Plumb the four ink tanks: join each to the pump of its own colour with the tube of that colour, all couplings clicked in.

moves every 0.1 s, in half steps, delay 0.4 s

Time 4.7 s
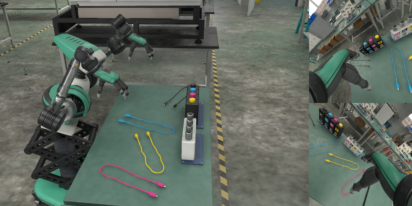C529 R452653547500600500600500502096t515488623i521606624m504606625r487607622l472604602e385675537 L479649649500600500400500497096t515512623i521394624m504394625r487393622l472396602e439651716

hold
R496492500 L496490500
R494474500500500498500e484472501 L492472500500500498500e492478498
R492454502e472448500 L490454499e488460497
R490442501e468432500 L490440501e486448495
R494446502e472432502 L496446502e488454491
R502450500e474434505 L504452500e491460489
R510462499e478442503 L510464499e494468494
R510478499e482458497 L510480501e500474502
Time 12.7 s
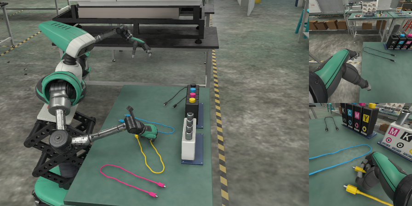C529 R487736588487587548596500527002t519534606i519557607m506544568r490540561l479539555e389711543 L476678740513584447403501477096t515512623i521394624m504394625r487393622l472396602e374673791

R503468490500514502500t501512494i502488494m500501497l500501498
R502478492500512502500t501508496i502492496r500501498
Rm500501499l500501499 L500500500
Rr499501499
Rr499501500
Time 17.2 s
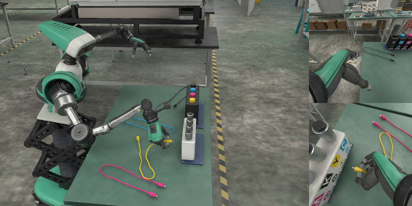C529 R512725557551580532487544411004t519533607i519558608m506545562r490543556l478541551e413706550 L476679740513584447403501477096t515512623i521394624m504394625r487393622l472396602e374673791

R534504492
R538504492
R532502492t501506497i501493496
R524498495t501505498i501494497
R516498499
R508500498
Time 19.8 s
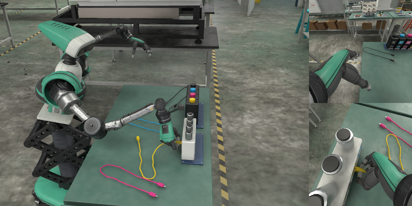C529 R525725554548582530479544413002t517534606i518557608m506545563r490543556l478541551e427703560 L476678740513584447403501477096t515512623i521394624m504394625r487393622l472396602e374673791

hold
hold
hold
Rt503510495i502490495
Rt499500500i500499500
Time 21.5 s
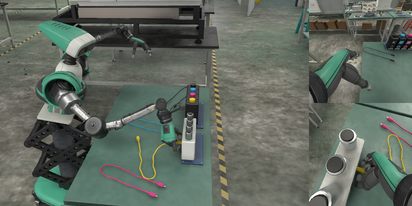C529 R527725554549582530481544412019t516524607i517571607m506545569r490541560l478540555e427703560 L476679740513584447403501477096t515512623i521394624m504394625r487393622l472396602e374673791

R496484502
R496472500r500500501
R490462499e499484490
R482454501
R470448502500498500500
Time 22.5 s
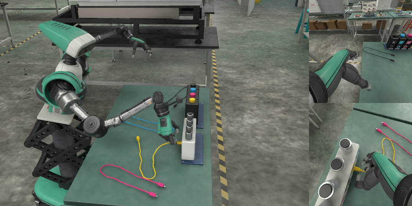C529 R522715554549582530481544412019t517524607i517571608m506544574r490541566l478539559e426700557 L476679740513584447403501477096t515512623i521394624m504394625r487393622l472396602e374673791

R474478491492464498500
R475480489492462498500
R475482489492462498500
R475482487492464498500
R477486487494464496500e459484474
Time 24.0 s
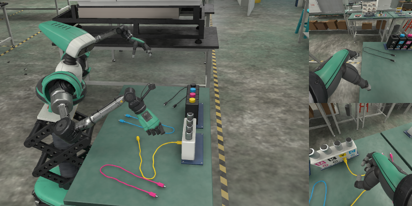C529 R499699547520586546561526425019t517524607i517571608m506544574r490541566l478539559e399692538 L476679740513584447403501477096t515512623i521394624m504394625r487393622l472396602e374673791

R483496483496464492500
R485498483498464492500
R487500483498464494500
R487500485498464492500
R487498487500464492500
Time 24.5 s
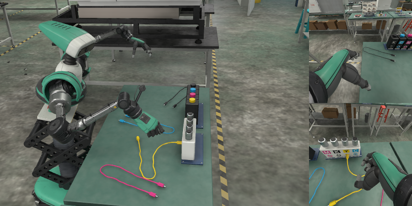C529 R495697543511587548584518448019t517524607i517571608m506544574r490541566l478539559e393691537 L476679740513584447403501477096t515512623i521394624m504394625r487393622l472396602e374673791

R487498489500464492500
R489496489500464492500
R489500489500464492500
R489500489500464492500
R489500489502464494500
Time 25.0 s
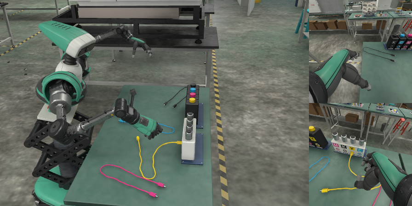C529 R491697539501587549597511478019t517524607i517571608m506544574r490541566l478539559e394693537 L476679740513584447403501477096t515512623i521394624m504394625r487393622l472396602e374673791

R489500489502464494500
R490500491502466494500
R490498493502470494500
R494496498502480496500
R496498500500490498500
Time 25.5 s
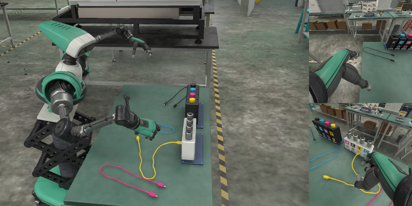C529 R487697536491587549599504511019t517524607i517571608m506544574r490541566l478539559e400692539 L476679740513584447403501477096t515512623i521394624m504394625r487393622l472396602e374673791

hold
hold
hold
B500503499
R500498500 B502512495
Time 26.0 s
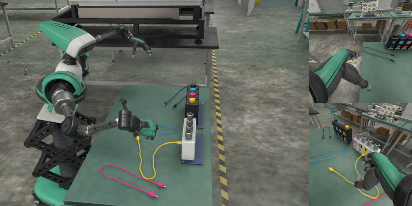C529 R485696534484587548594499533019t517524607i517571608m506544574r490541566l478539559e407691541 L476679740513584447403501477096t515512623i521394624m504394625r487393622l472396602e374673791

B504524490
B506537486
B508548482
B509556478
B510561476
B511564475
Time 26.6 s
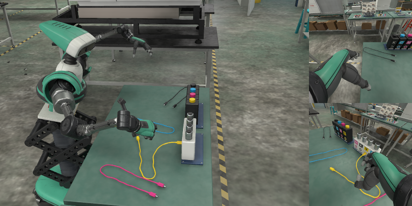C529 R484697536485586548595499531019t517524607i517571608m506544574r490541566l478539559e406691545 L478678741513584448402501478096t515512623i521394624m504394625r487393622l472396602e377673795

B512565475
R502500500 B511562476
B509556478
B507547482
B506537486
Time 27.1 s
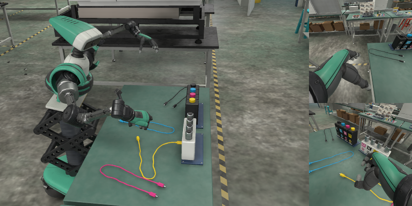C529 R478696557489587549597499524019t517524607i517571608m506544574r490541566l478539559e401691571 L489678762509584446401501486096t515512623i521394624m504394625r487393622l472396602e392673822

B504525491
B502512495
hold
hold
hold
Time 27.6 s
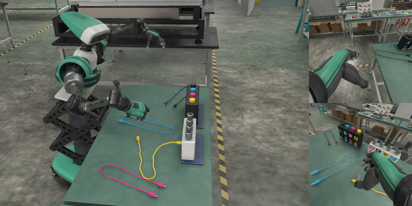C529 R475696576492587549599500517019t517524607i517571608m506544574r490541566l478539559e399691595 L500679780504584446400501493096t515512623i521394624m504394625r487393622l472396602e408673846

hold
hold
hold
hold
R498524500
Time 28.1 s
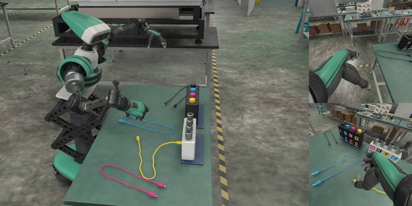C529 R474697577492587549599500516019t517524607i517571608m506544574r490541566l478539559e399691598 L501678780504584446400501494096t515512623i521394624m504394625r487393622l472396602e410673849

R498548502
R498576504
R498590504
R500600502
R502596502
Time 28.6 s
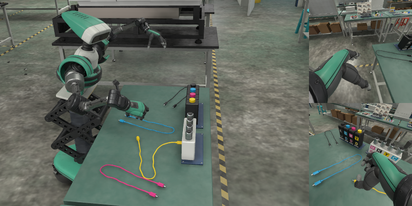C529 R475698577492587549599500516019t517524607i517571608m506544574r490541566l478539559e398691598 L501678781504584446400501494096t515512623i521394624m504394625r487393622l472396602e410673849

R502578500
R500556500
R498528500
R498512500
R500502500
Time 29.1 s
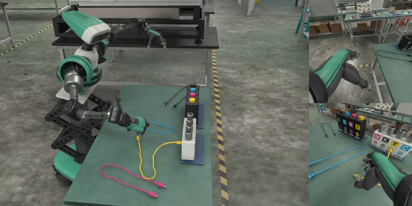C529 R475721578492587550599500516019t517524607i517571608m506544574r490541566l478539559e392701599 L501678781504584446400501494096t515512623i521394624m504394625r487393622l472396602e410673849

hold
hold
hold
hold
hold
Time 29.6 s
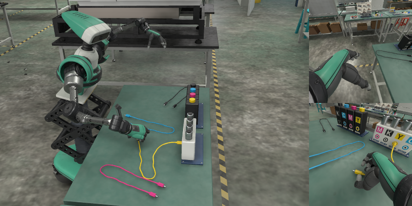C529 R474729578492587549599500516019t517524607i517571608m506544574r490541566l478539559e392703600 L501678781504584446400501494096t515512623i521394624m504394625r487393622l472396602e410673849

hold
R500498502
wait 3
R500516498t501505500i501495500
R500532498
R500536498i501495500
R498528498i500495500
R496516500t500501500i500495500
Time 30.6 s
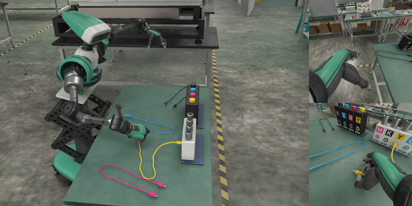C529 R475729578492587549599500516019t517524607i517571608m506544574r490541566l478539559e392704600 L501679781504584446400501494096t515512623i521394624m504394625r487393622l472396602e410673849

R494506500t500502500i500495500
R494504502t500502500i501495500
Rt500502500i501495500
R498504500i501497499
R498504500t501509496i502491495m500500498r500500498l501500498
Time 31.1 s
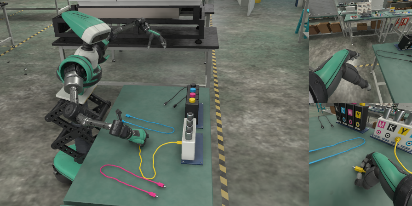C529 R474736578493587549599499516009t518529606i518563608m506544574r490541566l478539559e392706601 L501678781504584446400501494096t515512623i521394624m504394625r487393622l472396602e410673849

Rt501517492i503484490m500500497r500500497
Rt502518490i503482489m500500497l501501497
Rt502518491m500500497r500500497
Ri503484491m500500497r500500497l500500498
R500504500m500500497l500500498
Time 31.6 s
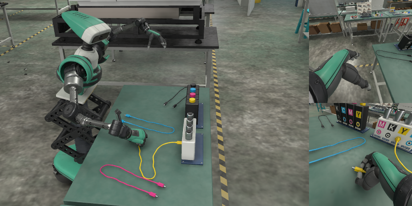C529 R474736578492587549599500516004t518532605i519559607m506544574r490541565l478539559e391706601 L501679781504584446400501494096t515512623i521394624m504394625r487393622l472396602e410673849

Rt501518490m500500497r500500497l500500498
hold
R500502500m500500497r500501497l500501498
R500494500
R502484502i503483490m500500497r500501498l500501498
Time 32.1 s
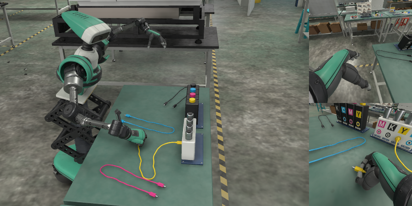C529 R473736578492587549599500516002t519534606i519557606m507544568r490541561l479540555e391706601 L501678781504584446400501494096t515512623i521394624m504394625r487393622l472396602e410673849

R508470506500508502500t502516491i503485491m500501498r500501498l500501498
R511462513500514504500t502512494i502488494m500501498
R509474511t501508496i501492497m500501498
R504490504r499501499
hold
hold
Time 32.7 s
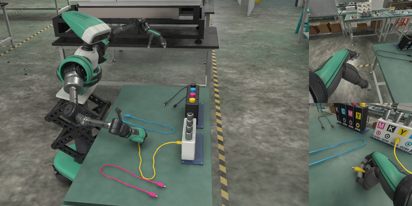C529 R474733578493587549599500514002t518534606i519557607m507544564r490542557l478542551e390705600 L502679781504584446400501494096t515512623i521394624m504394625r487393622l472396602e410673849

hold
hold
R506486506500508502500t501507496i502493496m500500501e486490495
R511474515500518504500t501506496e478490493
R513468519500526506500i501494497
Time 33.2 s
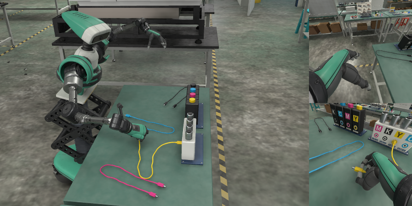C529 R475730579494587550600502510003t518533607i518557608m507545562r490543555l478542551e389705600 L502679781504584446400501494096t515512623i521394624m504394625r487393622l472396602e410673849

R515472521500532508500t501505497
R515476523500536508500t501506497
R517480527500536508500t501507496i501493497
R517482527502536508500t501508495i502492496
R519482527502536508500t501509495i502491496
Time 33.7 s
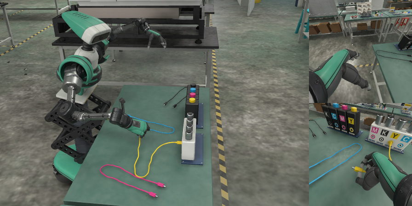C529 R478725582498587550600505496003t518533607i519558607m507545563r490543555l478542551e386703599 L501679781504584446400501494096t515512623i521394624m504394625r487393622l472396602e410673849

R521486527502536508500t501510494i502490495
R522488531504536508500t501511494
R524490533504536508500i501490495
R524490535504536508500
R524494535506536508500
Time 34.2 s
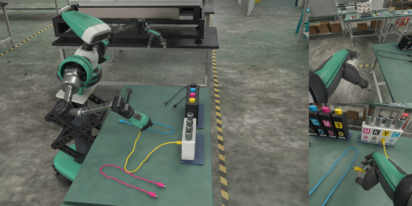C529 R483720589508587549592513464003t518533606i520557607m507545563r490543555l478542551e380702598 L501678781504584446400501494096t515512623i521394624m504394625r487393622l472396602e410673849

R526496533506536506500
R526498533506538506500
R526500533506538506500
R528502534506536506500
R528502534508536506500
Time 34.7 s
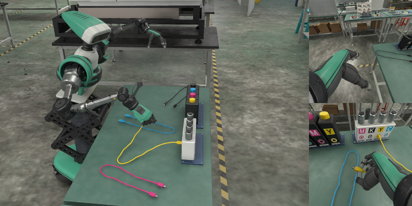C529 R490718598517586549575521437003t518534606i519557607m507545563r490543555l478542551e381697597 L501679781504584446400501494096t515512623i521394624m504394625r487393622l472396602e410673849

R530504532508536504500
R530506532508536504500
R530508530508536504500t502509496i501492496
R533508528508536504500t502505497i500495498
R533508528508536504500t502504498
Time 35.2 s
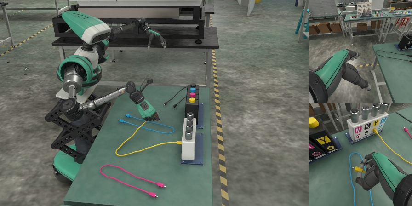C529 R497718607528584546548529417003t518534606i519557607m507545563r490543555l478542551e390699598 L502679781504584446400501494096t515512623i521394624m504394625r487393622l472396602e410673849

R535508528508536502500
R533510526508536502500
R531512524508536502500
R531514520508536500500
R531514516508534500500
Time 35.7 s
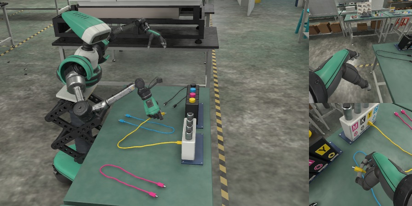C529 R506720614539582541518537409003t519533607i519558608m507545563r490543555l478542551e404705604 L502679781504584446400501494096t515512623i521394624m504394625r487393622l472396602e410673849

R534512508506522500500
R534508502502510500500
R526506499
R518502499
R510500499500500498500
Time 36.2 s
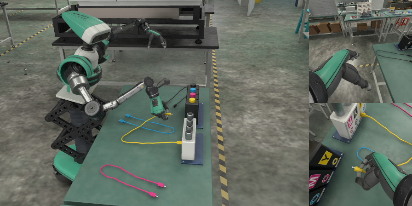C529 R515724619550580533489543411003t519533607i519558608m507545563r490543555l478542551e416709612 L502679781504584446400501494096t515512623i521394624m504394625r487393622l472396602e410673849

R504500500
hold
R500500500
hold
hold
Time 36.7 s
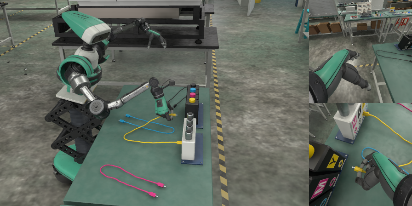C529 R521725619551580532487544411003t519533607i519558608m507545563r490543555l478542551e422709615 L502679781504584446400501494096t515512623i521394624m504394625r487393622l472396602e410673849

hold
R518500499
R536502496e527484514
R540502496
R534500496t500506497i501494497
R524498497t500504498i501495498
R516496497
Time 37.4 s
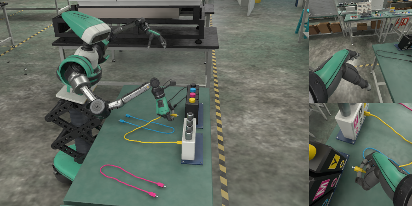C529 R523725618551580532487544411003t519533607i519558608m507545563r490543555l478542551e423709616 L501678781504584446400501494096t515512623i521394624m504394625r487393622l472396602e410673849

R510498497
R508500498
R508500500
R506500500
R506498500
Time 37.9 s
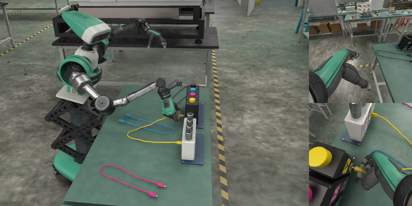C529 R530725617551580532487544411004t519533607i519558608m507545563r490543555l478542551e429705620 L502679781504584446400501494096t515512623i521394624m504394625r487393622l472396602e410673849

R506498498
Rt500506497i501494497
R504500500t500507496i501493496
Rt501508496i501492496
Rt502509495i502491495
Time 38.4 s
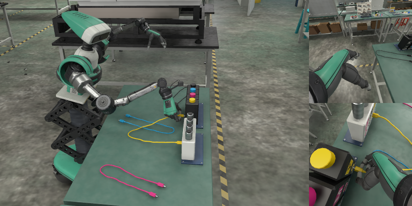C529 R532725617551580532487544411004t518533607i519558608m507545563r490543555l478542551e430705621 L501678781504584446400501494096t515512623i521394624m504394625r487393622l472396602e410673849

Rt502512494i502488494r500500501
R504498500500502500500t503517490i504483490
R506498500500502502500t503518489i504483489
R512498501500504504500t503519489i504482489
R516498499r500501499
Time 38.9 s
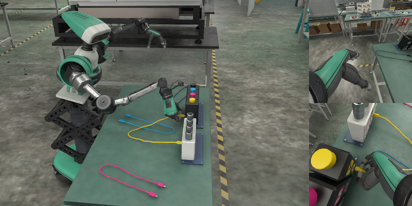C529 R532725617551580532487544411003t518534606i519557607m507545563r490543555l478542551e431705621 L501678781504584446400501494096t515512623i521394624m504394625r487393622l472396602e410673849

R518498499500506502500
R520498499500506502500
R516498501
R512496499
R508498498500496498500
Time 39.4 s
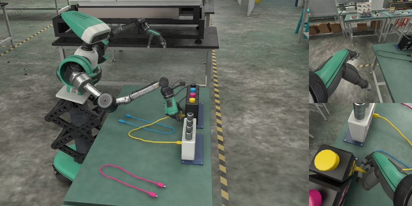C529 R534725617550581531484544411002t517534606i518557607m507545563r490543556l478542551e433703623 L501678781504584446400501494096t515512623i521394624m504394625r487393622l472396602e410673849

R506498498500494496500
hold
hold
Rt503514493i503486492
R506498500t501505498i501495498
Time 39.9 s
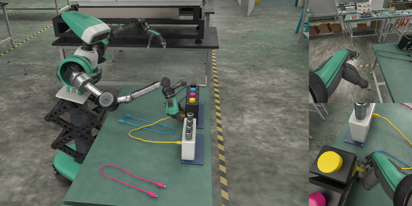C529 R535725617550581530483544412002t516535606i518557608m507545563r490543556l478542551e434702624 L501678781504584446400501494096t515512623i521394624m504394625r487393622l472396602e410673849

Rt500499500i500500501
Rt500498500i500501500
Rt501497500i500501499
Rt501497501i500501499
Rt500494501i499506499m500499502r500499501l500499501
Rt500491501i498512499m500499505r500499502
Rt501494501i499510500m500500506r500498506l501498505
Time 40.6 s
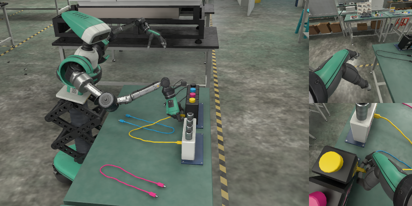C529 R536725617551580531484544411005t515533606i518559609m507545563r490543556l478542551e434703624 L501678781504584446400501494096t515512623i521394624m504394625r487393622l472396602e410673849

Rt501497499i499505500m500500506r500499504l501499504
Rt501500499m500500506r500499506l501499506
R498500500i500499500m500499505r500499505
R496498500r500498503l500499504
R496496500r500500502
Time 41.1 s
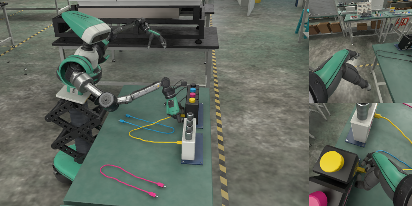C529 R536725617551581531484544411019t516524607i517571607m507544568r490541560l478540554e434702624 L502679781504584446400501494096t515512623i521394624m504394625r487393622l472396602e410673849

R498490500m499500501r500500501
R496478502
R492468504
R488458503
R482452503500498500500
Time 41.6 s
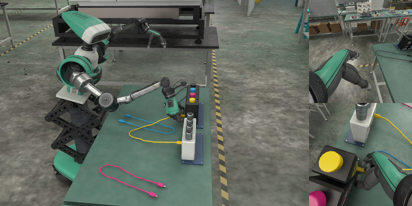C529 R535725617550581531484544411018t517524606i517570608m507543574r490540565l478539560e434703624 L501679781504584446400501494096t515512623i521394624m504394625r487393622l472396602e410673849

R476460503498486500500
R470474502496472500500m501500500
R466484504494464500500
R464484502494462500500e464500466
R464486504494462500500e462498466
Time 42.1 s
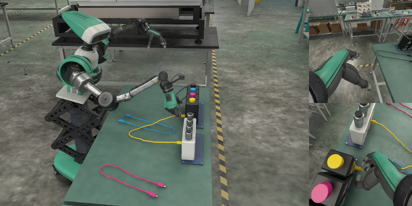C529 R532715618550580532486544411018t517524606i517570608m506543574r490540566l478539560e434700622 L502679781504584446400501494096t515512623i521394624m504394625r487393622l472396602e410673849

R464488506494462500500
R464490508494460498500
R464490508496460498500
R464490508496460498500
R464490508496462498500
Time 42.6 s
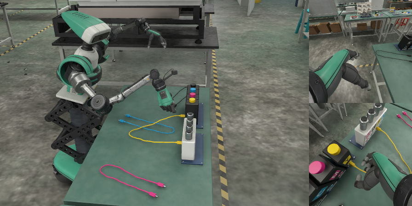C529 R523711619539582541515538409018t517524606i517570608m507543574r490540566l478539560e425701614 L501678781504584446400501494096t515512623i521394624m504394625r487393622l472396602e409673849

R464492508494462496500
R464492508496460496500
R463492510496460496500
R465494510496462496500
R466496508496462496500
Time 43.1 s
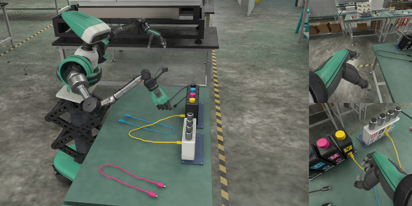C529 R513709622525584549547533418018t517524606i517570608m507543574r490540566l478539560e416702608 L501679781504584446400501494096t515512623i521394624m504394625r487393622l472396602e409673849

R464496506498460496500
R464498508498460494500
R463500510498462494500
R463502510498462494500
R466502508498460496500
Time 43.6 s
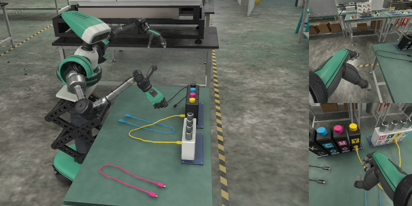C529 R503708624510585551574528439018t517524606i517570608m507543574r490540566l478539560e406702603 L502679781504584446400501494096t515512623i521394624m504394625r487393622l472396602e409673849

R466502508498460494500
R465504510500462494500
R463506510500462494500e474496493
R465506510500462494500
R467508510500462494500
